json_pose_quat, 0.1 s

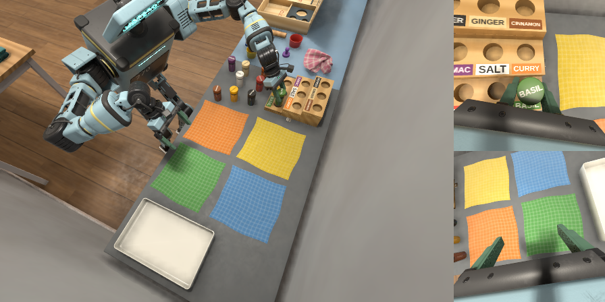R 568 -217 203, 48 13 -87, 26 -97 0, 110. L 737 269 86, 53 0 -85, 0 -100 0, 41. Base. Camera 1007 -425 927, -31 32 -89, 78 63 -4
{"right": {"position": [0.568, -0.217, 0.203], "rotation": [0.034, -0.958, -0.127, -0.256], "gripper": 0.110}, "left": {"position": [0.737, 0.269, 0.086], "rotation": [0.000, 0.962, 0.000, 0.274], "gripper": 0.041}, "base": [0.000, 0.000, 0.000]}

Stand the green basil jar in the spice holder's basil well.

{"left": {"position": [0.736, 0.269, 0.083], "gripper": 0.031}}
